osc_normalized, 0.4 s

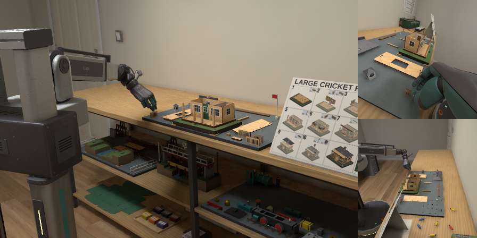R 649 -98 64, 35 -15 -93, -40 -92 0, 8, tips 16 37 120, 23 60 122, 6 60 122, -9 31 77, -18 32 69. Base. Camera -1060 -1054 550, 87 41 -27, 42 -91 -5

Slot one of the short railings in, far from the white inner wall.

[-0.002, -0.003, -0.109, 0.000, 0.000, 0.000, 0.74, 0.000, -0.012, 0.003, -0.001, -0.019, -0.001, 0.000, 0.003, 0.000, 0.000, 0.000, 0.007, -0.002, -0.004, 0.000, 0.000, 0.000, 0.000]
